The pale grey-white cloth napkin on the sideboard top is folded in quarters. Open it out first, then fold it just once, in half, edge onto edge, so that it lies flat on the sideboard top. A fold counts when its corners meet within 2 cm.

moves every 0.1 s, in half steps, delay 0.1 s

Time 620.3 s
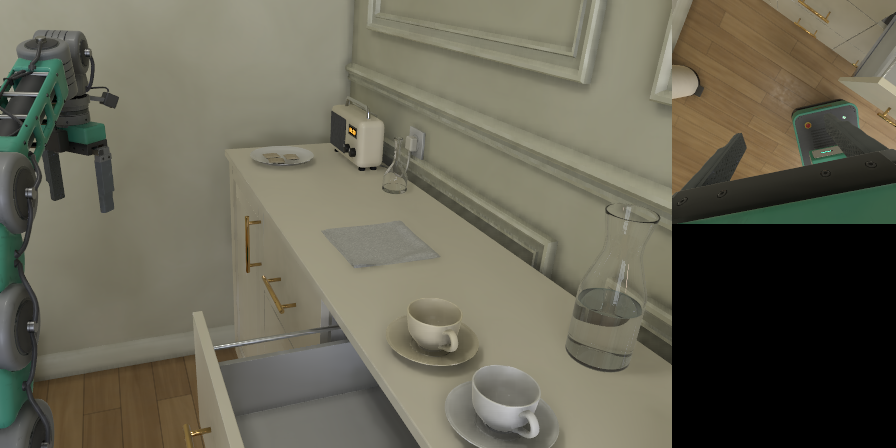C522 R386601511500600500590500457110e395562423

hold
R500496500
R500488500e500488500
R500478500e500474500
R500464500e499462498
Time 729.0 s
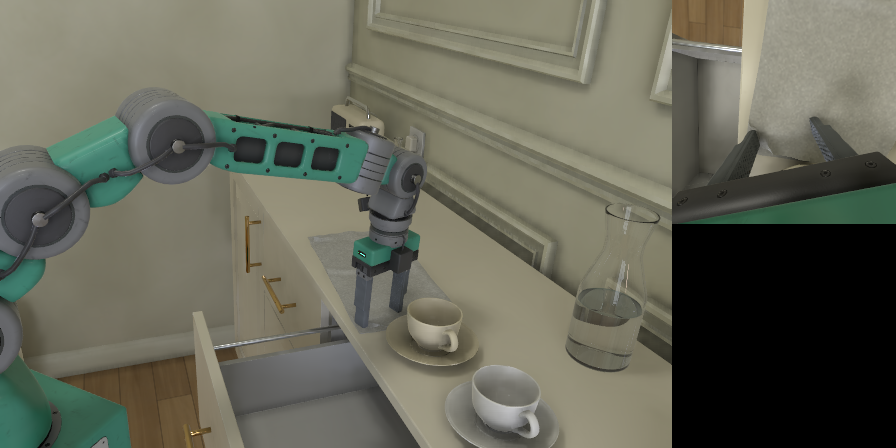C522 R523636477497600504578500563072e450543427

R510506509
R510506507
R507506506
hold
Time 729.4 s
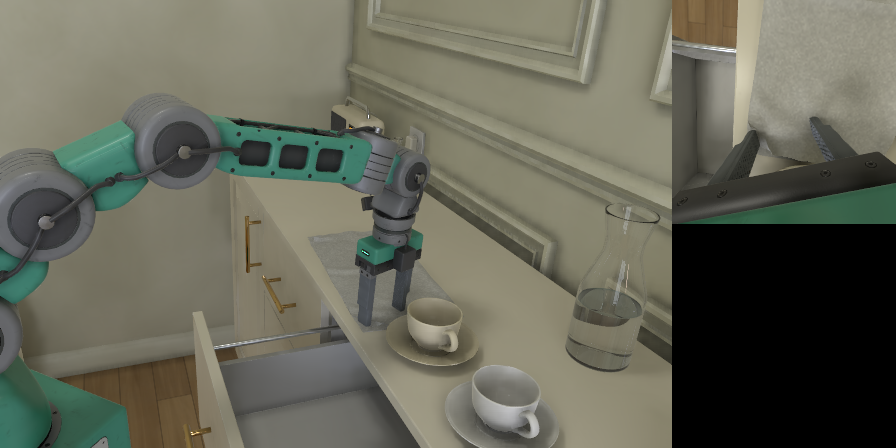C522 R525636478497600504577500563072e451545428

hold
hold
R497506497
R492506492500500500517
R486506489
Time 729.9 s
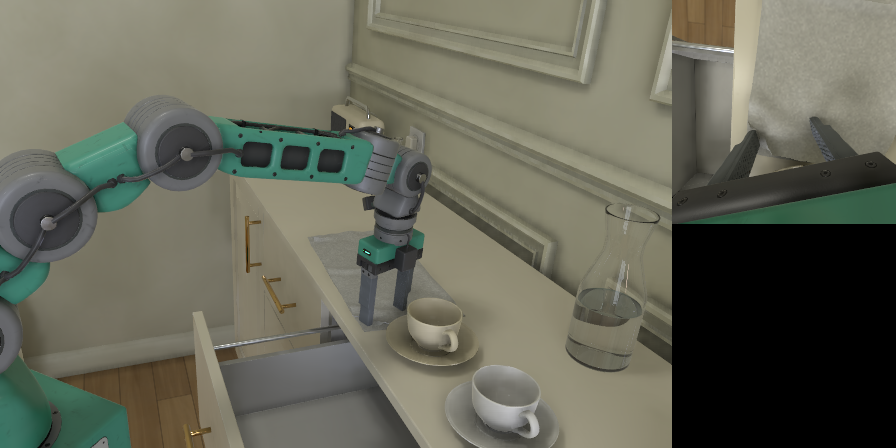C522 R525636478497600504577500563072e451545428

R483506486
R483506486
R485506487
R490506493
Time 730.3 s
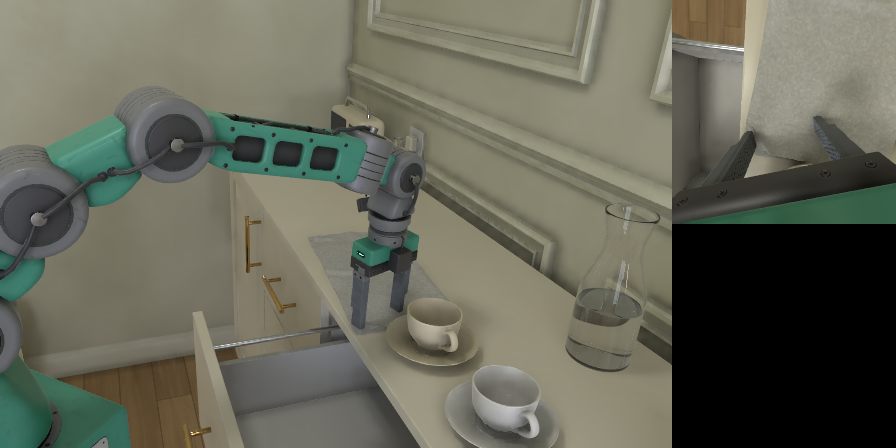C522 R522636476497600503577500563086e449542426

hold
hold
hold
R503506503501502502500
R510506507499502503500
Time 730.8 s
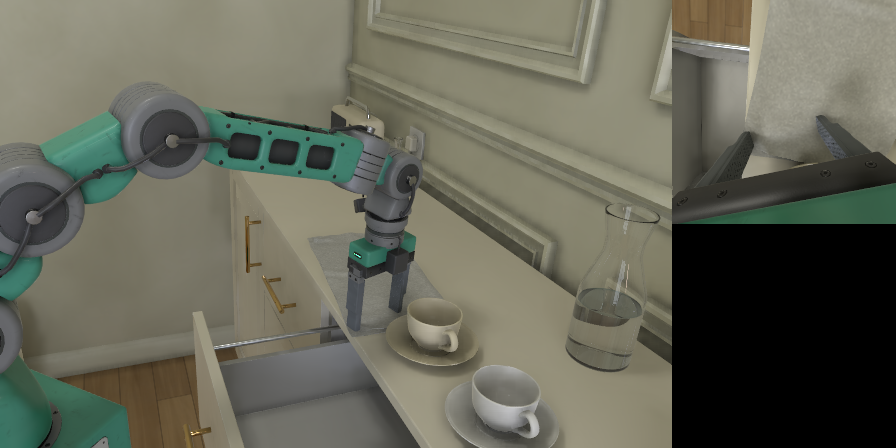C522 R521636475497600503577500563089e448541426

R516506511
R516506512
R517506514
R517504514
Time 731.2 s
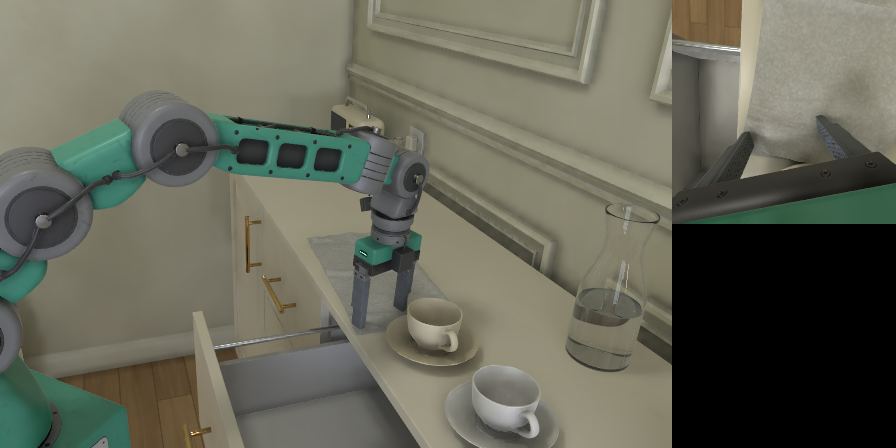C522 R524636477496600503578501563089e451545427

R510492509
R505478502501498502490
R501472497509496505490
R499478498517494510460
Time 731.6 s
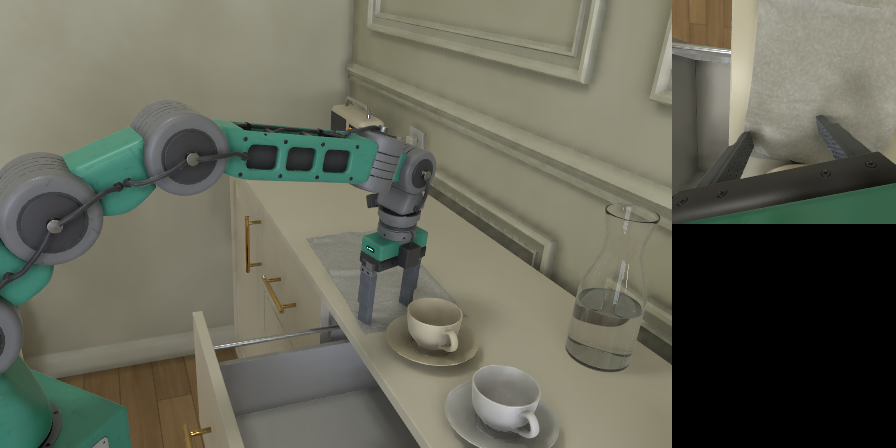C522 R527634479495600503578502563089e453547428

R498488496522490514460
R498494495518490516460
R496502491509494511460e551550482
R496506491505498506460e524530489
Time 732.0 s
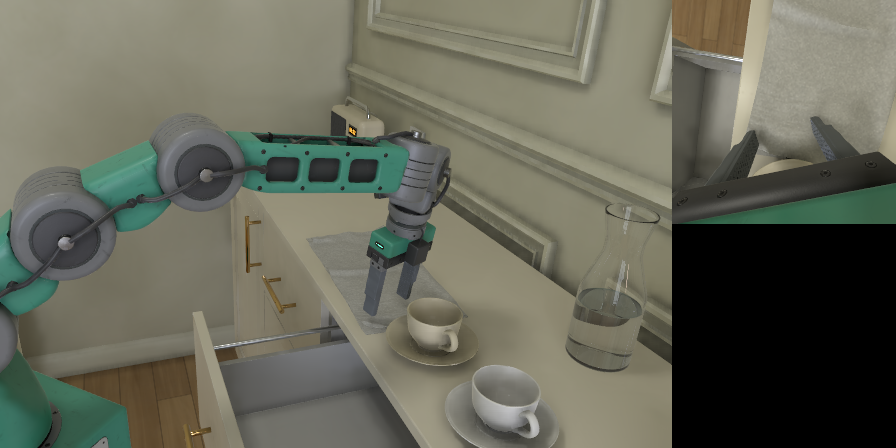C522 R527630479488598514574499568070e461552423

R494504496503500503464e506508495
R495502498501500502500e501502497
hold
hold
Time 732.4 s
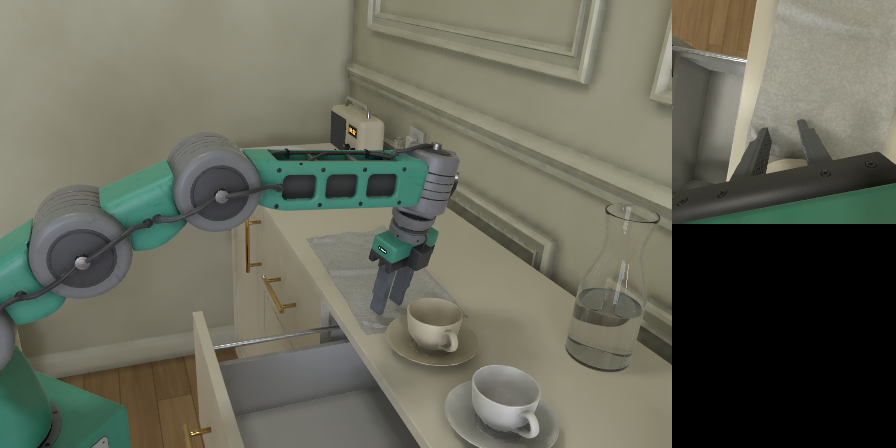C522 R526631478485598516573500568034e464555422

hold
hold
R493500494497488499511e475464502
R485500487496474495500e460440503
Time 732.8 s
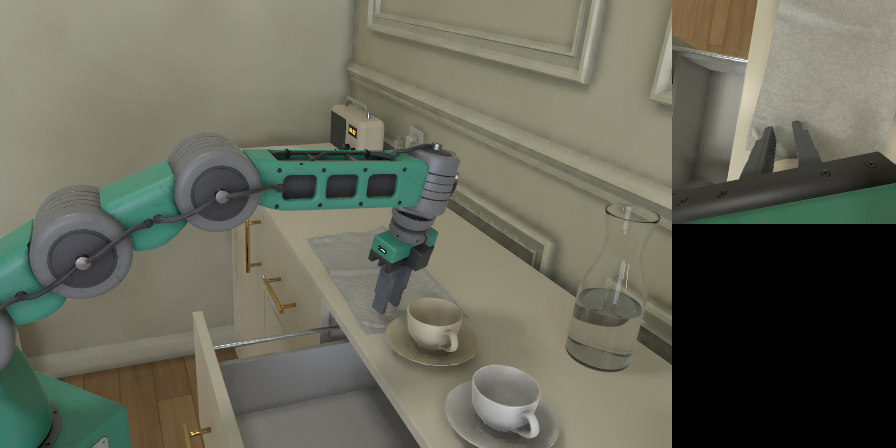C522 R526631478485598516573500569025e464555422

R480500480492468492500e454440505
R481502478492466492500
R482502480492468492500
R481504478492468492500
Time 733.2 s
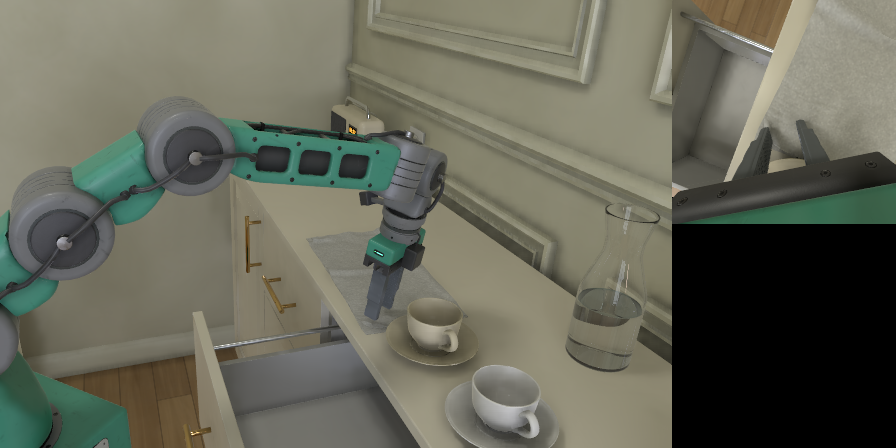C522 R522631474486599509556500583036e456545422

R483512481495472494500
R486518484495478494500
R493518490496486495500
R496516495
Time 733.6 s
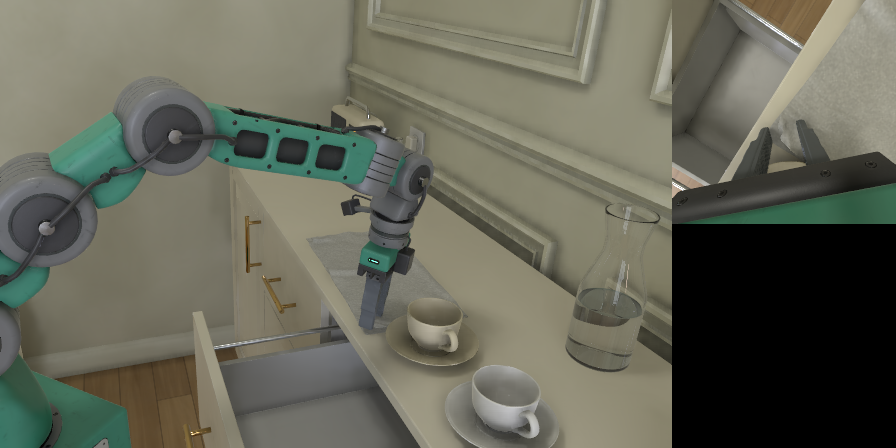C522 R519634470489599503540501592036e450539423

hold
hold
hold
R501502502500500500497
R501502502500500500496e500508496
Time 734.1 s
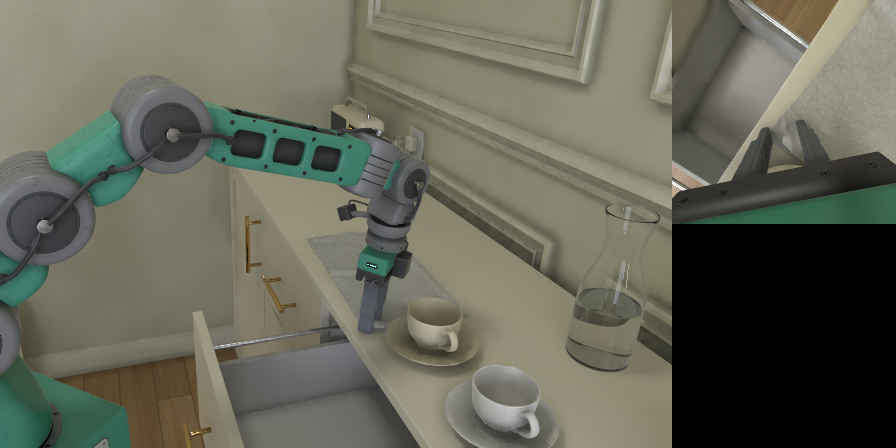C522 R519635470490599502539502592036e450539424

R500500500
hold
hold
R500500500500500500497
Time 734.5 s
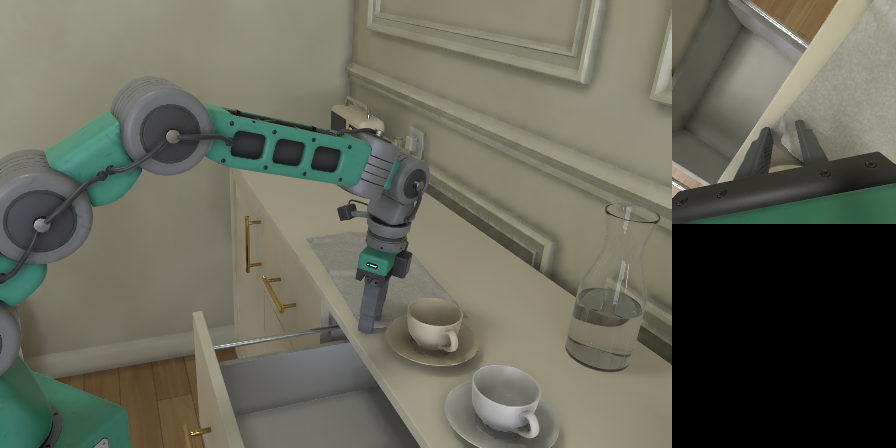C522 R519635470490599502539502592032e449539424

hold
R500500500500500500497
hold
R500500500500500500497
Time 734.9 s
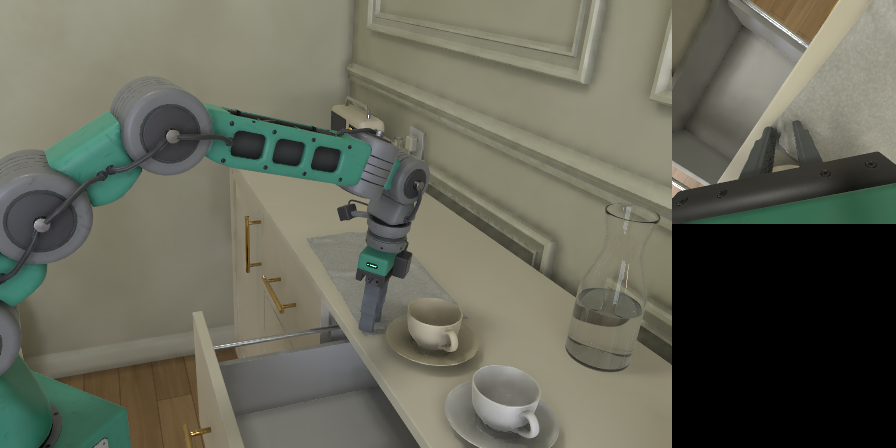C522 R519635470490599502539502592026e449539424

hold
R500500500500500500497
hold
R500500500500500500497
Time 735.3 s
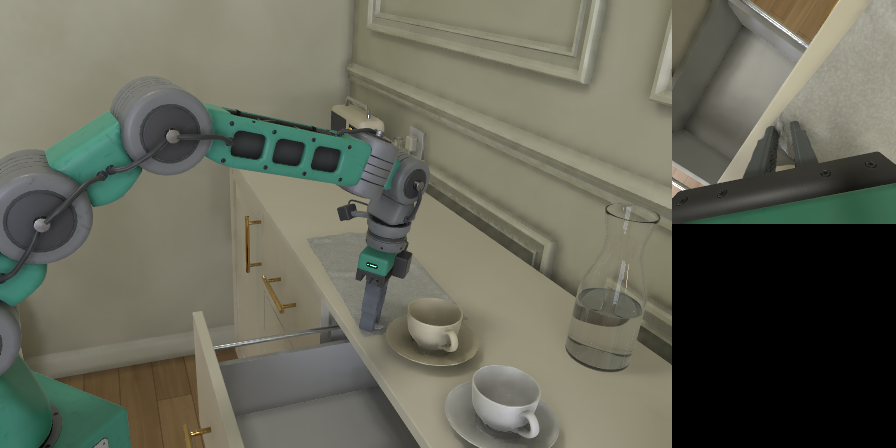C522 R519635470490599502539502592020e449539424

hold
R500500500500500500497
hold
R500500500500500500497
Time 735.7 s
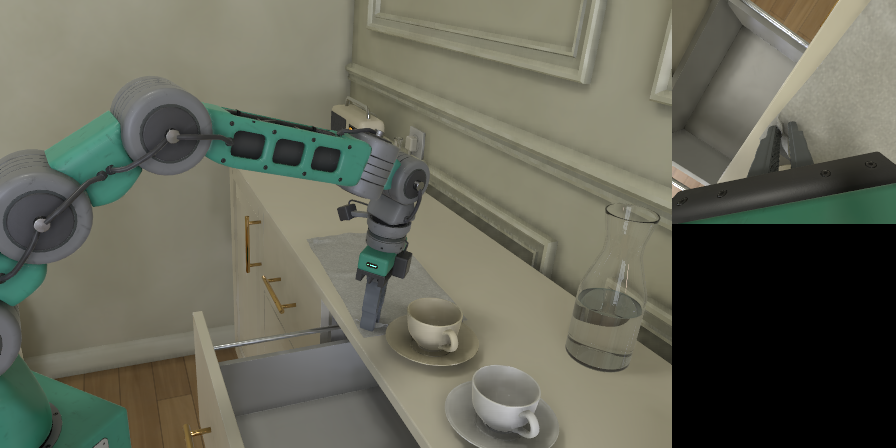C522 R519635470490599502539502592014e449539424

hold
R500500500500500500497
hold
R500500500500500500497
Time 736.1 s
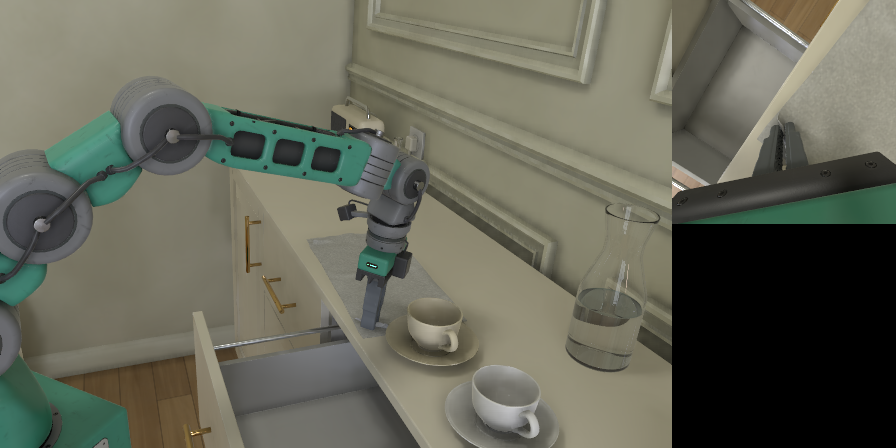C522 R519635470490599502539502592007e449539424

hold
hold
hold
R500490500
R499478498
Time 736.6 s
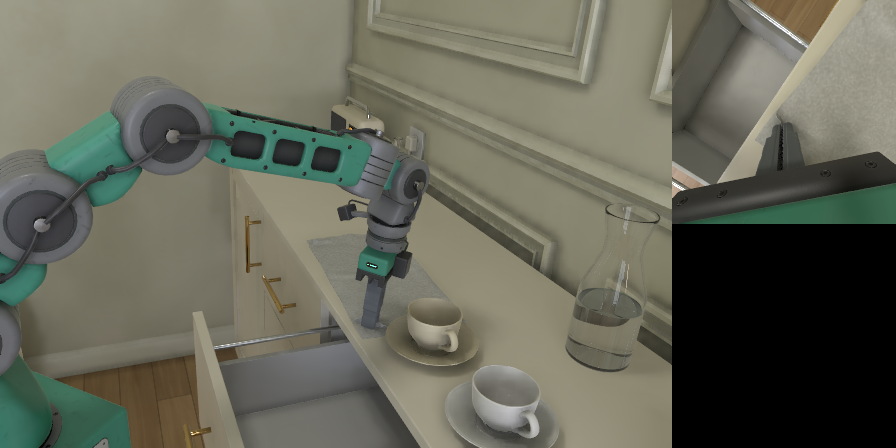C522 R519635470490599502539502592002e449539424

R498468496
R496468495
R497478497
hold
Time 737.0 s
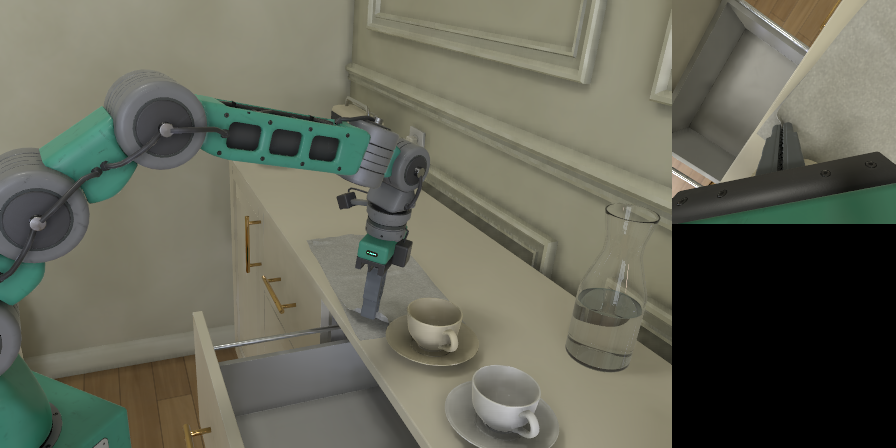C522 R518629469490599502539502592002e448537423

hold
hold
hold
R509488525501498488500
R517476554504494479500
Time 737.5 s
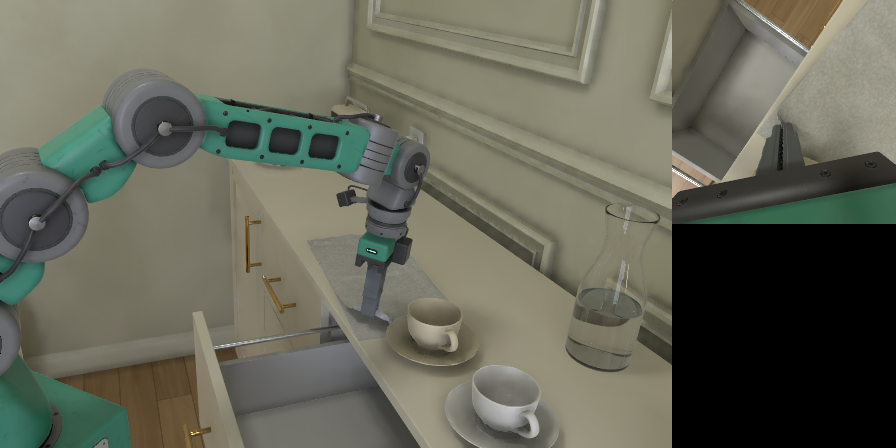C522 R518629470491600502539501592002e448537422

R521474572502490475500
R524484573498486481500
R523504571495486489500
R521522567493488494500
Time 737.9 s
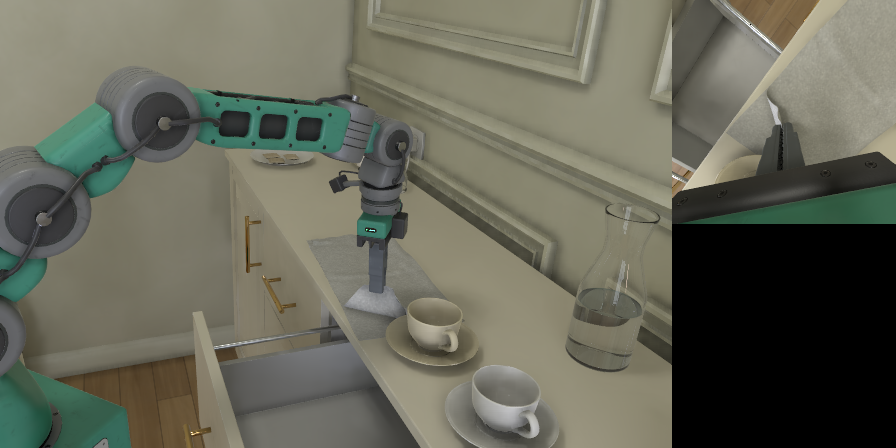C522 R523625483505600503531496595002e445537428

R520534555493492499500
R516538541495494502500
R510526522
R503510507
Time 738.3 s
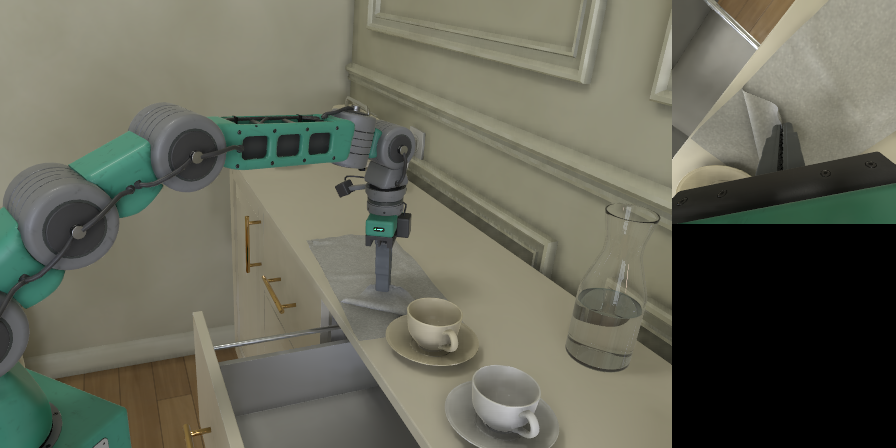C522 R527631494504600498526501597002e450550438

R498500501500500500500
hold
hold
hold
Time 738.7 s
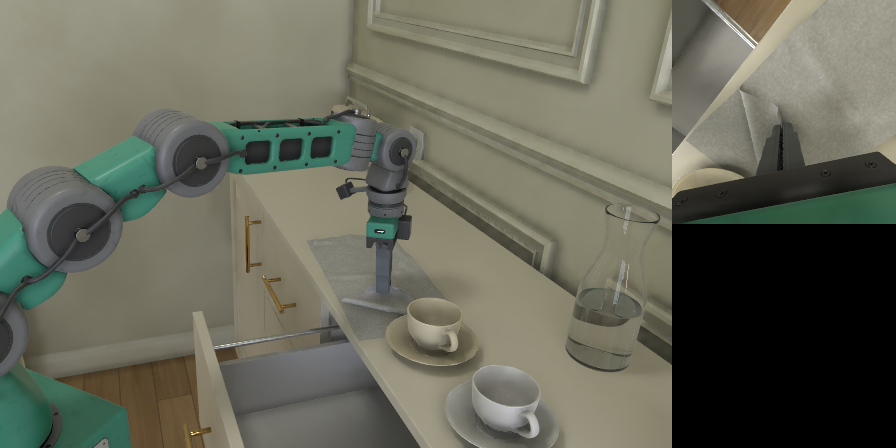C522 R527632494504600498526501597002e451552439

hold
R505502515502500499500
R509502529503500497528
R507502525
R503500512
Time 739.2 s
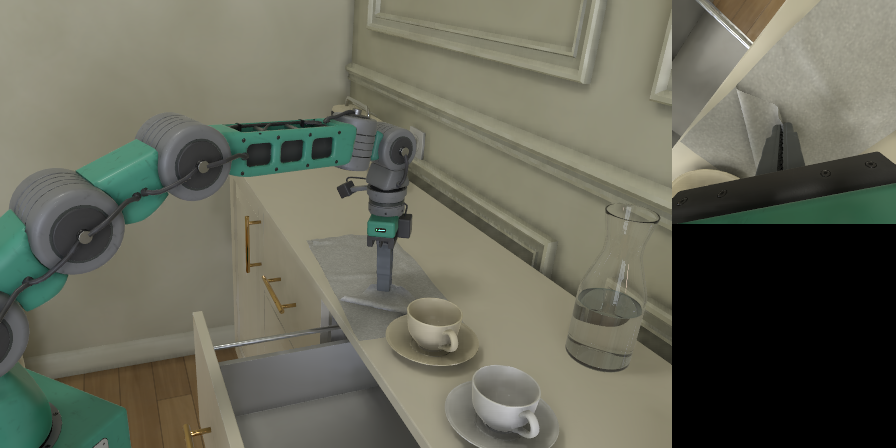C522 R527632497505600499526500597002e451554441

hold
hold
hold
hold
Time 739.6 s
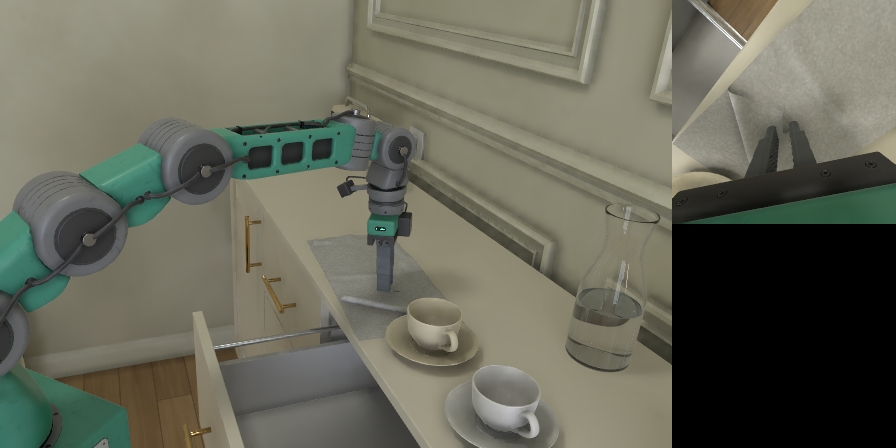C522 R528632498505600499526499597022e451556442

hold
R500498500
R498484496502500499500
R498470495
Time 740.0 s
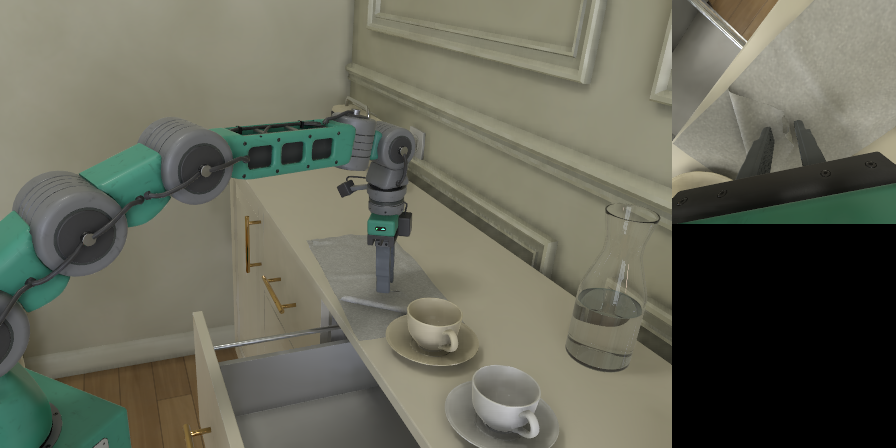C522 R528632498505600500526499597030e451556442

R499474494501500497500
R499490498
R500500500500500500500
hold
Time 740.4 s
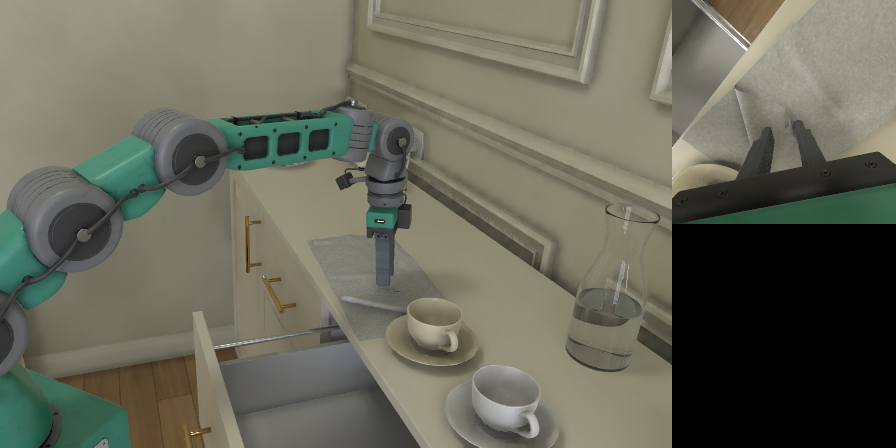C522 R527628497507600500526498597030e450552440

hold
hold
R502514499498500501504
R504528500497500503500
R504534500
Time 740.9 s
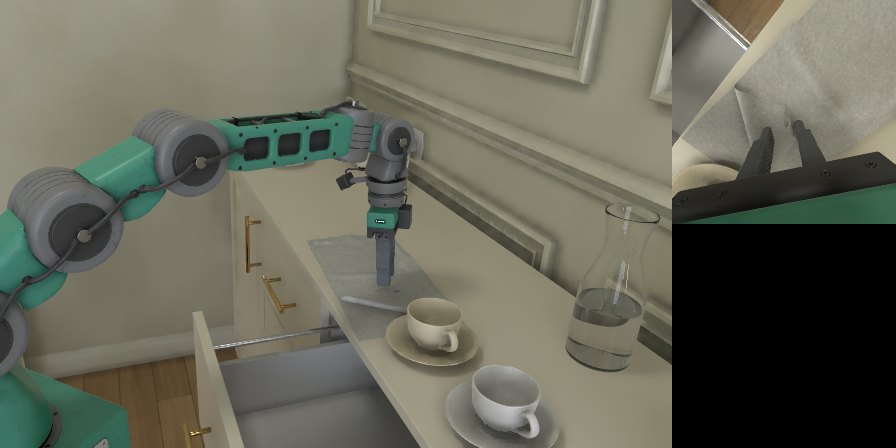C522 R528629497506600500526498597030e450553440

R502526499
R499512498500500500500
hold
hold
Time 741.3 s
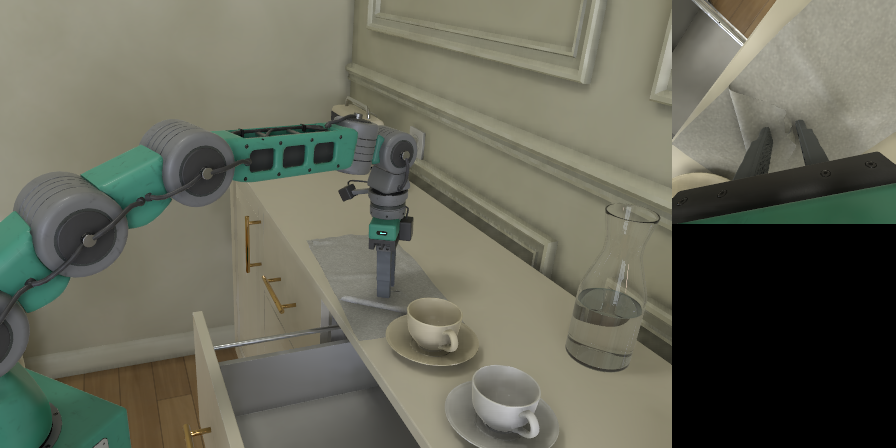C522 R528634497505600499526500597034e452556441

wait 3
R499502498
R498504496500500500497
R498502496
hold
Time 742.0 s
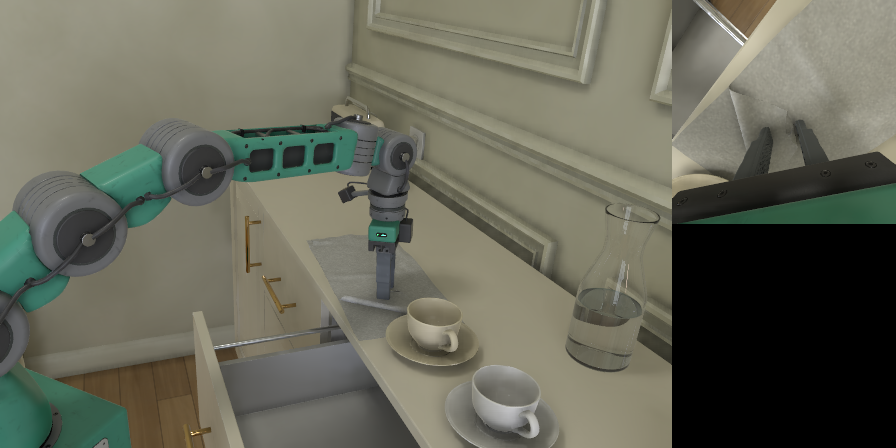C522 R528635497505600499526500597034e452556441

hold
hold
R500500500500500500497
hold
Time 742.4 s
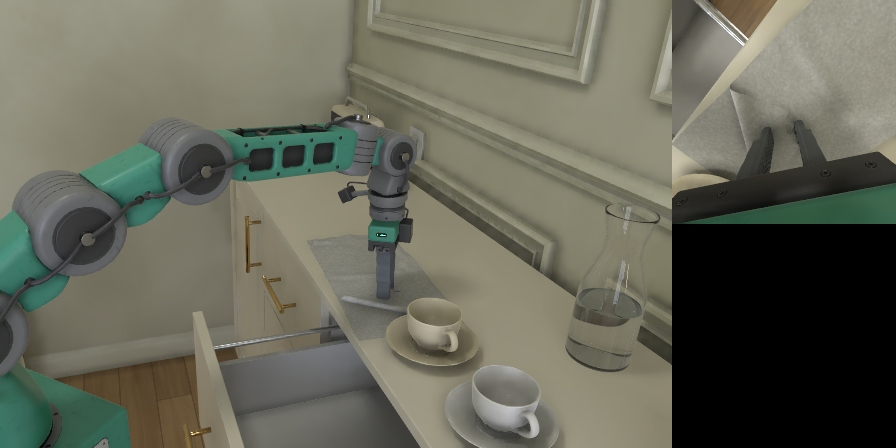C522 R528634497505600499526500597028e452555441

R500500500500500500497
hold
R500500500500500500497
hold
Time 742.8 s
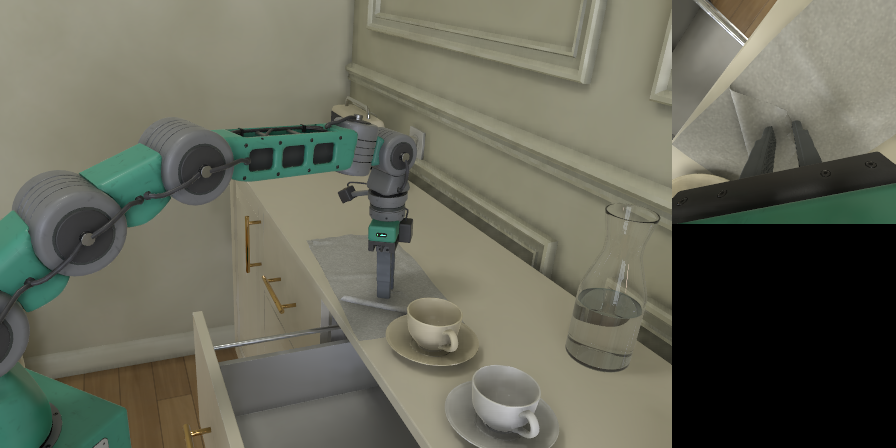C522 R528634497505600499526500597022e452555441

R500500500500500500497
hold
R500500500500500500497
hold
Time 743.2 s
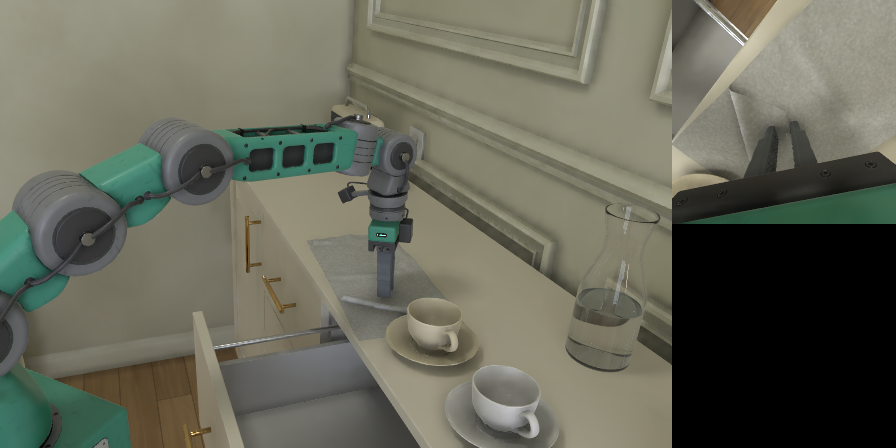C522 R528634497505600499526500597016e452555441

R500500500500500500497
hold
R499500498500500500497
hold
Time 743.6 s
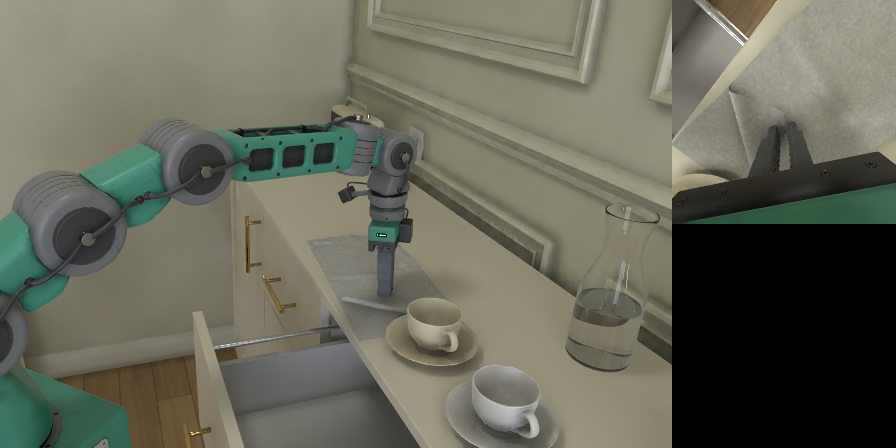C522 R528635497505600499526500597010e452556441

R500500500500500500497
hold
R498500501500500500497
hold
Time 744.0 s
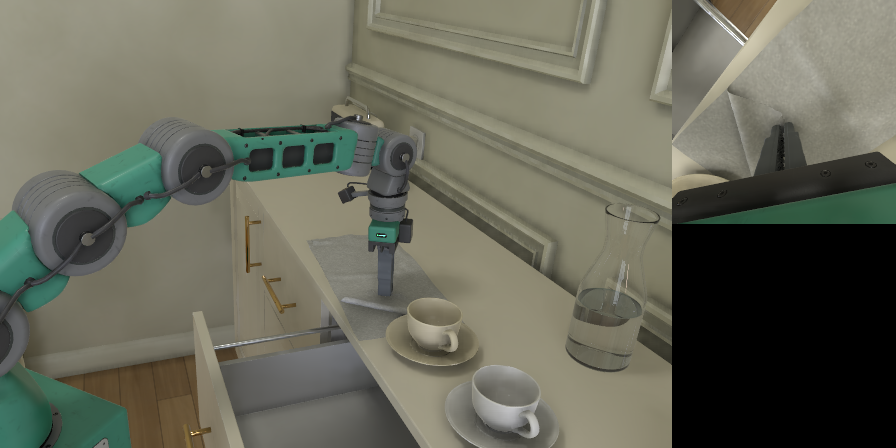C522 R528635497505600499526500597000e452555441

hold
R501498502
R502484504503500497500
R501472508506500493500
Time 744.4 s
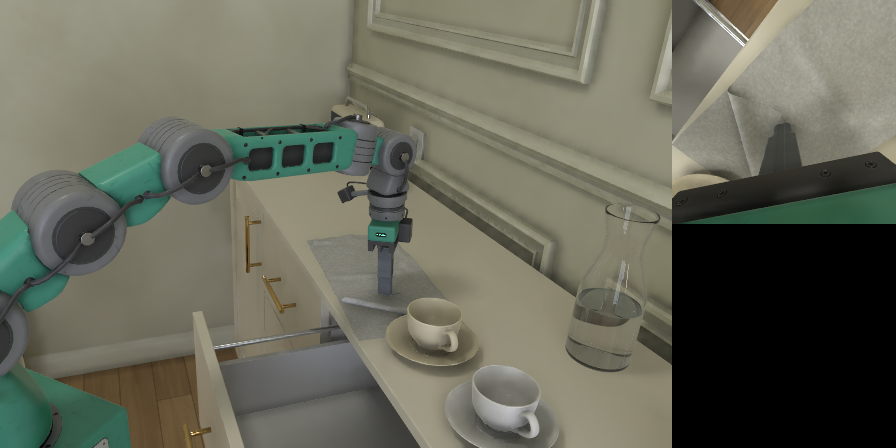C522 R528634497505600499526499597000e452555441

R501474506
hold
hold
hold
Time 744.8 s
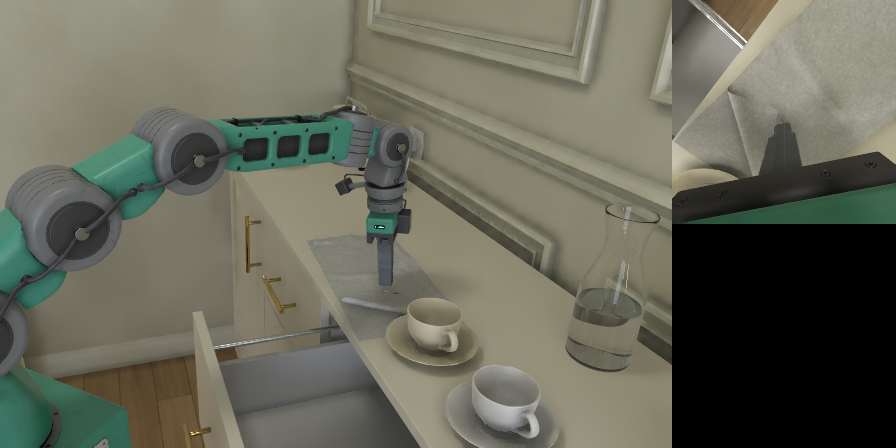C522 R528630498508600501526497597000e450552440

hold
R500500500500500500532
hold
hold
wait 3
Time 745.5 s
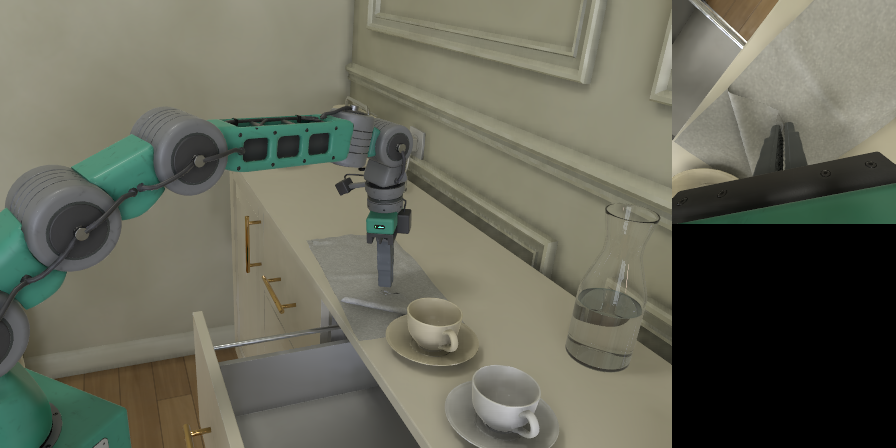C522 R528630498508600502526496597010e450552440

hold
hold
hold
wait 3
R500498500511510495500
